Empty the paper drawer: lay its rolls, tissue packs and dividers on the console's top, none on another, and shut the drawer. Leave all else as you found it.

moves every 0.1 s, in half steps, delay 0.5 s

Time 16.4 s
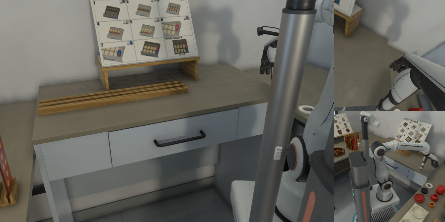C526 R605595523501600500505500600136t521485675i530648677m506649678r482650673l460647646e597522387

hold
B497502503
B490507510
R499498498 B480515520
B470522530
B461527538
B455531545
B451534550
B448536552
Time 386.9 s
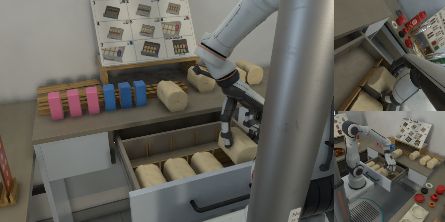C526 R557612433492595470592519534059t521526676i534606678m509606678r486559583l469558575e558493349

R476466565i500496500m500497500
R477480572
R476486574t501506499
R476488574t501507499m500496499
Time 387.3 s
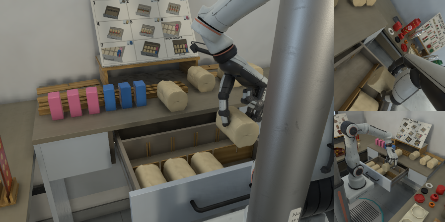C526 R555596438492595470592518534058t521526677i534606678m509606678r486559583l469558575e558493348

R473488573i500496499
R474490570
R478492569
R480494568
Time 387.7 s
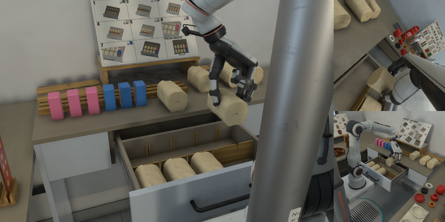C526 R549588452493595469592518534058t521526677i534605678m509605678r486559583l469558575e555494360

R478496565
R477500563
R479504562
R481504555
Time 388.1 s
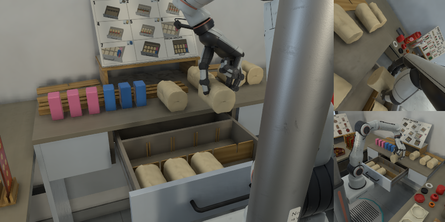C526 R543585468493595468592518534056t522527677i534604678m509605678r486559583l469558575e550497376

R482506548
R485508543
R487512537
R490514530
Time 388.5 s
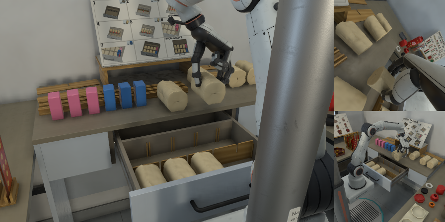C526 R538585484493595468592518534056t522527677i534604678m509605678r486559583l469558575e545504390

R493516520
R494516513
R496516506
R499512503
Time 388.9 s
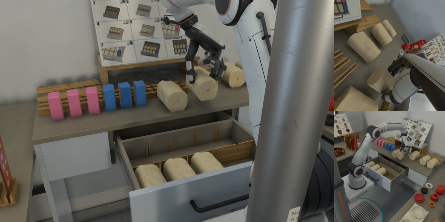C526 R534587495493595468592518534056t522527677i534604678m509605678r486559583l469558575e542511401

R500510500
R501508497
R501504497
hold
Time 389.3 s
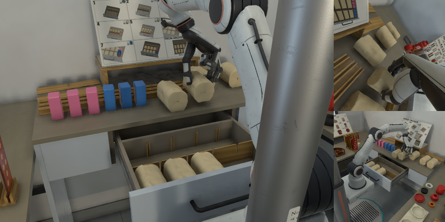C526 R532591500493595468592519534056t522527677i534604678m509605678r486559583l469558575e540516406

hold
R502498499
R502502499
R502506499
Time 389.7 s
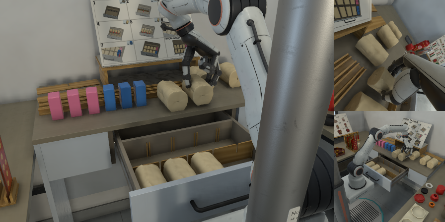C526 R532594501492595469592519534056t522527677i534604678m509605678r486559583l469558575e540517406

R501508497
R501508497501502502500
R500506500
R502506499
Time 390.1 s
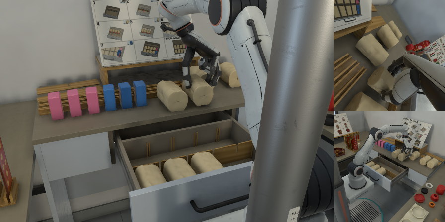C526 R532594501492595469592519534056t522527677i534604678m509605678r486559583l469558575e540516406

hold
R502500499
hold
hold
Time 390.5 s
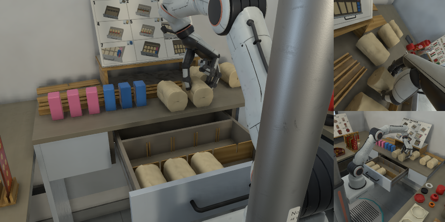C526 R532596501492595469592519534056t522527677i534604678m509605678r486559583l469558575e540517406

R501498497500498500500
Rt500504500i499499500m500498500r500500502l501499502
Rt500497500i500505500m500504500r500500505l501498505
Rt500494500i500508500m500508500r500499505l500499505
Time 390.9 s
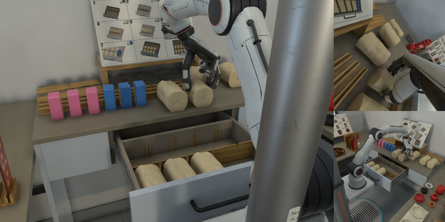C526 R532597501491595469592519533055t522527677i534604678m509604678r486559583l469558575e540517407

Rt500494500i500507500m500507500l500500505
R501500497t499496500m500505500r500500503l500500504
Ri500501500m500501500r500500503
Ri500501500m500501500r500500503
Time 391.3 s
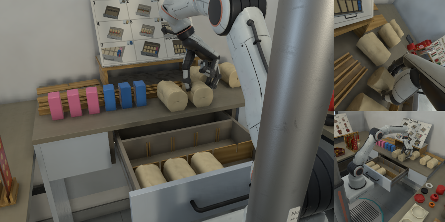C526 R532597501492595469592519534057t522527677i534605678m509605678r486559584l470557576e540517407

Rt500497500i500503500m500503500r500500503l501499501
Rr500499502l501499501
Rt500498500r500499502
Rt500498500i500502500m500502500
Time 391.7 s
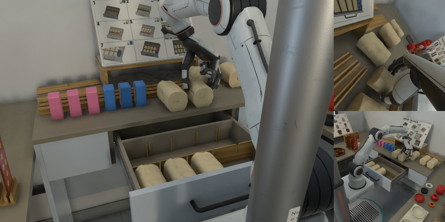C526 R532597501492595469592519534072t521520677i534613678m509613678r486559589l469557583e540517407

Rt500496500i500504500m500504500
R501496497
R501492497
R502490499
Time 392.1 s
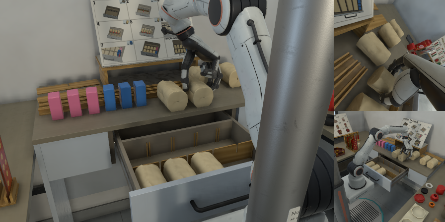C526 R532597501492595469592519534078t521517677i534616678m509616678r486557593l470555585e540517407

R504490500
R504488500
R504484500
R502482499
R502484499
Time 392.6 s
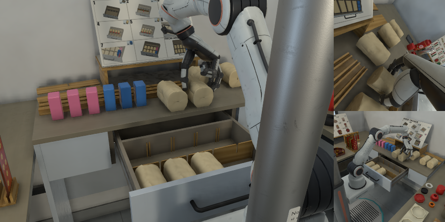C526 R532596501492595469592519534085t521513677i534619678m509620678r486557594l470555585e540517406

R503484497
R509470490
R513456484
R516448481
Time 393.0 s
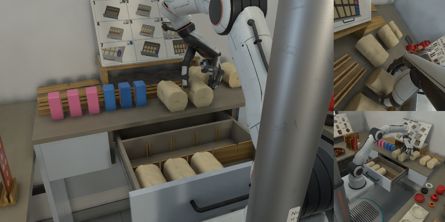C526 R532594501492595469592519534085t521513677i534619678m509620678r486557594l470555585e540516406

R514454481
R508470488
hold
hold
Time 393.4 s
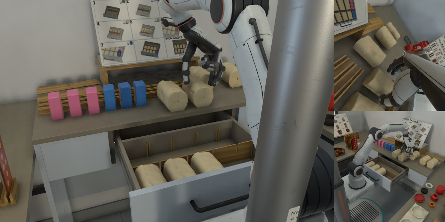C526 R533588500492595469592519534085t521513677i534619678m509620678r486557594l470555585e541515405

hold
R501498497
hold
R501498497
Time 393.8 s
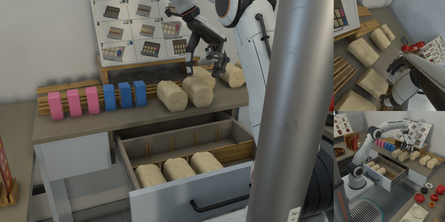C526 R536581497492595469592519534085t521513677i534619678m509620678r486557594l470555585e542512402

hold
R501498497
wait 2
R503498490t500501500m500499500
R501498480
R502498461
R502498445
R505496431
R505498425499500503500i500499500
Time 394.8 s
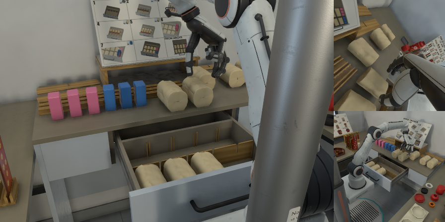C526 R535581497492595469592519534085t521513677i534619678m509620678r486557594l470555585e542512402

R502502424
R500508423
R495518418
R496524413
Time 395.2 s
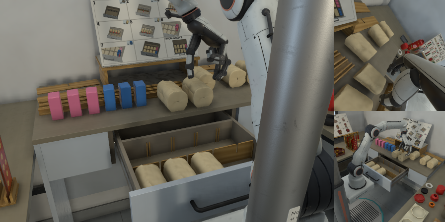C526 R536581490492595469592519534084t521514677i534619678m509619678r486557594l470555585e544507394

R491530411
R488534410
R490538409
R494538410
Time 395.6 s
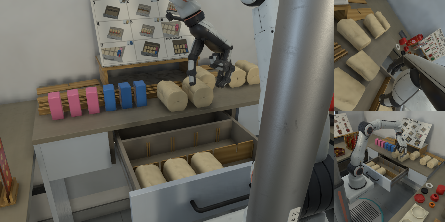C526 R536582473490595469592521534083t521514677i534619678m509619678r486557594l470555585e548499380

R495540416
R495540427
R499542442
R503544460
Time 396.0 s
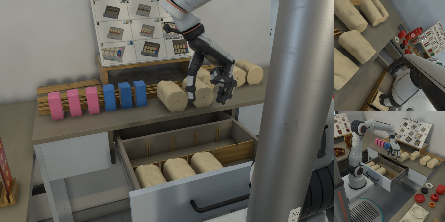C526 R534589454490595469592520534083t521514677i534619678m509619678r486557594l470555585e551495365

R507546474
R507546480
R508548482
R508550482
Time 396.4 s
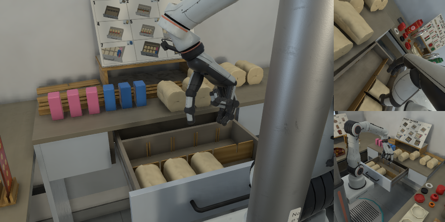C526 R532598436491595469592520534083t521514677i534619678m509619678r486557594l470555585e556493354

R509544484
R507536486
R503524492
R502514495
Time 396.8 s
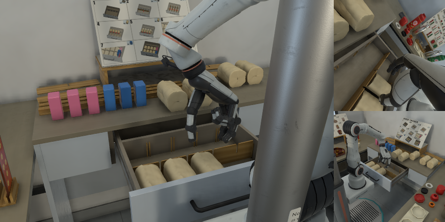C526 R533608429491595469592520534083t521514677i534619678m509619678r486557594l470555585e556493352

hold
hold
hold
R500500500
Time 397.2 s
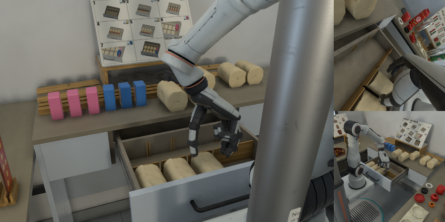C526 R535618425491594468592521534083t521514677i534619678m509619678r486557594l470555585e555493354

hold
R502504499
R502508499
R501510497
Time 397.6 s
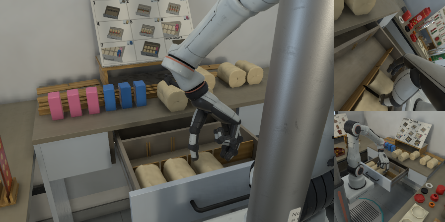C526 R535620425490594469592521534083t521514677i534619678m509619678r486557594l470555585e555493355

R501510497
R502510499
R502510499
R502512499
R504512499
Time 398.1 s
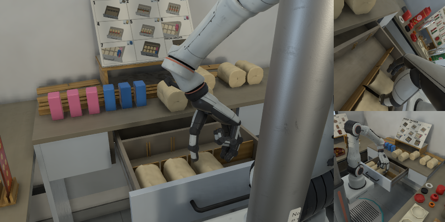C526 R535621425491594469592521534083t521514677i534619678m509619678r486557594l470555585e555493355

R503510497
R501510497
R501510497
R501510497
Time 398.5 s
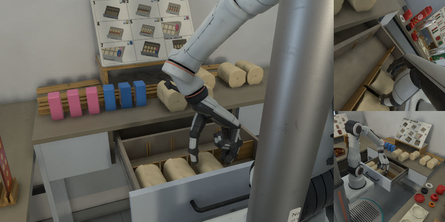C526 R535624424491594469592521534083t521514677i534619678m509619678r486557594l470555585e554493356

R503510497
R504508499
R502508499
R501508497
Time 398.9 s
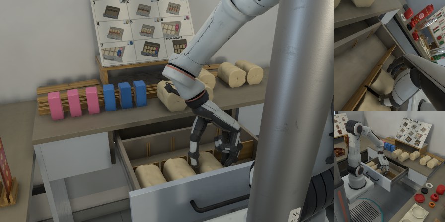C526 R535626424491594469592521534083t521514677i534619678m509619678r486557594l470555585e553493358

R501508497
R501508497
R501508497
hold
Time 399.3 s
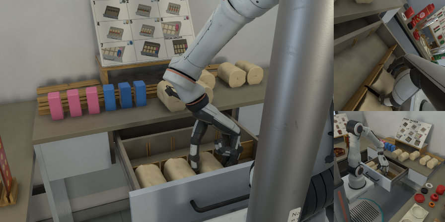C526 R536628424491594469592521534083t521514677i534619678m509619678r486557594l470555585e553494359

R500502500
Rt501500500
hold
Rt501499500
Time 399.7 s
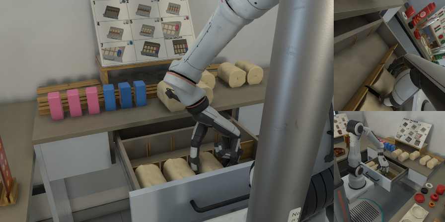C526 R536631423490594469592521534083t521514677i534619678m509619678r486557594l470555585e552494360

hold
hold
hold
R500502500
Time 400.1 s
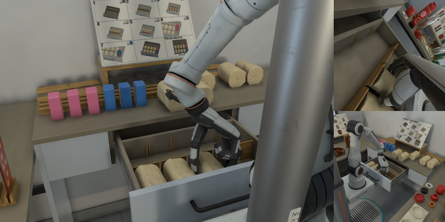C526 R535631423490594469592521534083t521514677i534619678m509619678r486557594l470555585e552494360

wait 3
R502498499t500504500i500496500m500495500
Rt500510500i500490500m500490500
R504498499t500512500i500488500m500488500
R504496499t500510500i500495500m500495500
Rt500503500i500495500m500495500
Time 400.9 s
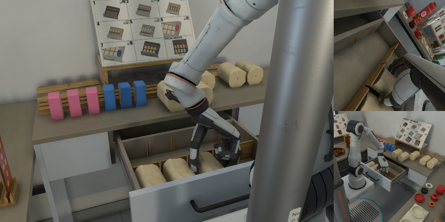C526 R535631423490594469592521534083t521514677i534619678m509619678r486557594l470555585e552494360

Rt500500499i500498500m500498500
R502500499498500501500t501505499i499495499m500495499r500500497l500501497
Rr500500496l501500496
Rr500500496l501501496
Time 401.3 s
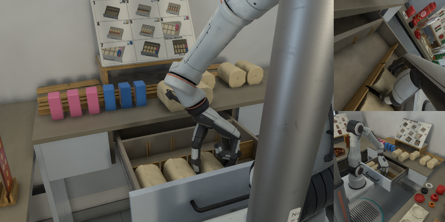C526 R536631423490594469592521534066t521522677i534609678m509609678r486557594l470555585e552494360

R500498500i500497500m499497499r500500496l501501496
Rt500506500r500500496
Rr500501496l500500497
Ri500496500m500496500r500501497l500501497
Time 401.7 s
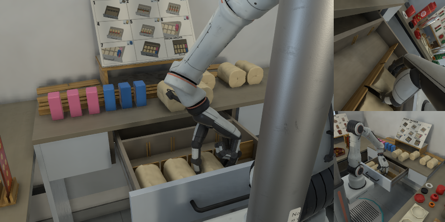C526 R536631423490594468592521534064t521522676i534607678m509607678r486557592l470556583e552494360

Rr500501497
Rt500506499r499502498
R500496500t500507499i500496499m500496499
R502490499
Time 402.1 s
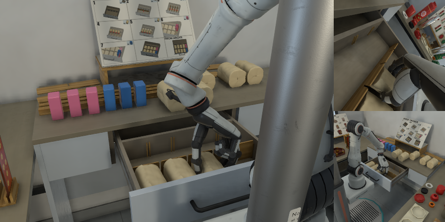C526 R536631423490594468592521534062t522523677i533606678m509606678r486557587l470557578e552494360

R503486501502500499500m500496499
R504480500
R504474500
R505466502
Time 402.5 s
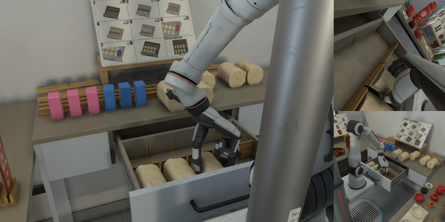C526 R536631423490594468592521534060t522524677i534605678m509605678r486559583l470558575e552494360

R503458503i500497500
R501452504
R503450503
R506446504m500496499
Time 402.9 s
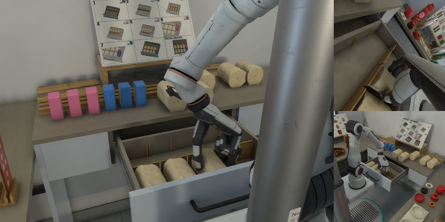C526 R536628423491595469592520534058t522525677i534604678m509604678r485559583l470558575e553493358

R508438510
R513430516i499496499
R517424526
R523424536
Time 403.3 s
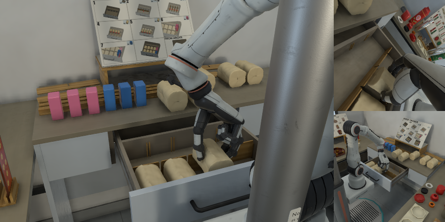C526 R537618424490595469592520534058t522525676i534604678m509604678r485559583l470558575e556493353

R529430547i500497500
R539444560
R547460570
R550474577t500506500
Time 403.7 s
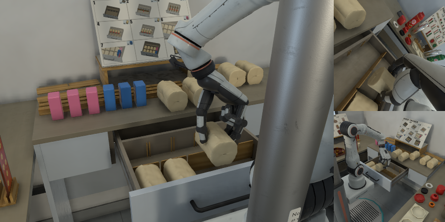C526 R539604427490595469592521534057t522525676i534603678m509603678r485559583l470558575e559493347

R552486583
R553490584
R551488585
R548490582t500504500r500500501l500500501
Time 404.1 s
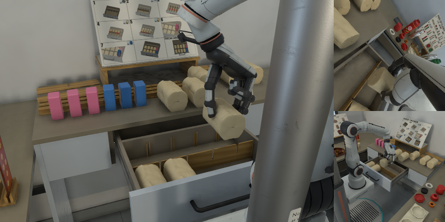C526 R546590438490594469592521534057t522525676i534603678m509603678r485559583l470558575e559493347

R542494580i500498500m500497500r500499502l501499502
R526496576t500503499m500498500r500499503l501499503
R509498572r500499504l501499503
R494502567r500499504l500499503
